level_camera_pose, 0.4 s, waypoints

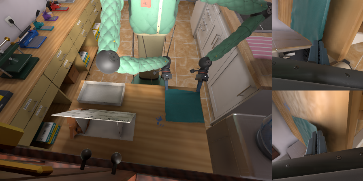R 195 835 526, 5 63 -78, 7 77 63, 2. L 431 835 505, -21 63 -75, 7 77 63, 2. Base. Camera 868, -4 85 53, 100 5 0
R549709382505563422507577563002 L608709376479563425507577563002 B500500500

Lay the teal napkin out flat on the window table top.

R549711387502557418506582557013 L608711382482557420506582557017
